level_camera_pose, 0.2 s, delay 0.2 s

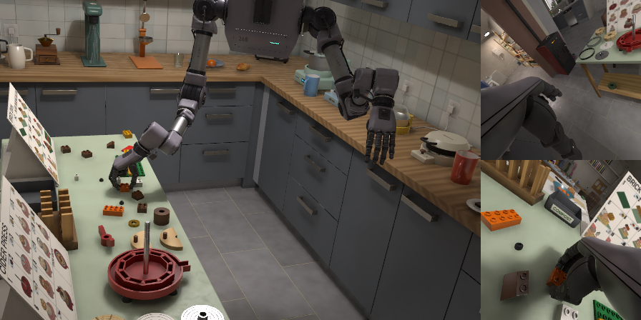R -333 871 1658, 0 100 0, -97 0 -25, 29, tips 15 23 125, 22 67 125, 5 67 126, -11 40 66, -27 37 59. L 445 551 1407, 0 100 0, 17 0 99, 96, tips 15 12 123, 26 -105 124, 5 -106 125, -16 -106 122, -40 -102 103. Base. Camera 1730, 4 40 92, 99 -10 0
R417718665500600500403500475029t500500500i500500500m500500500r500500500l500500500 L611638602500600500517500599096t500500500i500500500m500500500r500500500l500500500 B500500500

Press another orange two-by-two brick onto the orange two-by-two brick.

R416707669500600500403500474011t504542482i498481493m500480491r500500496l500500497
